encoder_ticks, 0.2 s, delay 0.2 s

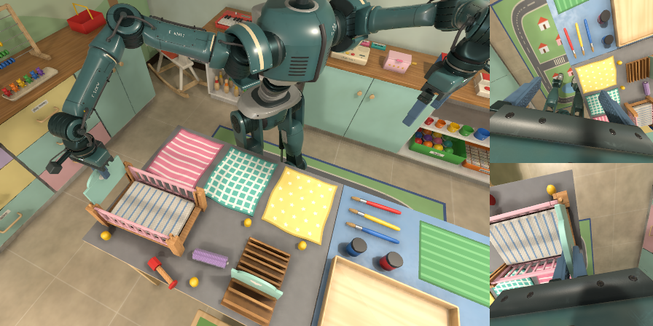R joints 61 129 -97 82 -67 65 0, 33 -717 183, -1 -1 -100, -80 -60 2, 8. L joints 115 15 -88 74 -69 104 -118, 478 45 429, 0 0 -100, 0 -100 0, 110. Torso joints 454. Base. Camera 620 -605 846, -48 35 -81, 55 84 4
2747,3516,941,2976,1286,2783,2045,8,3353,2222,1045,2893,1265,3232,706,110,454,0,0,2048

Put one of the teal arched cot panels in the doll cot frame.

2768,3488,880,2964,1289,2737,2038,0,3353,2222,1045,2892,1265,3232,705,110,454,0,0,2048
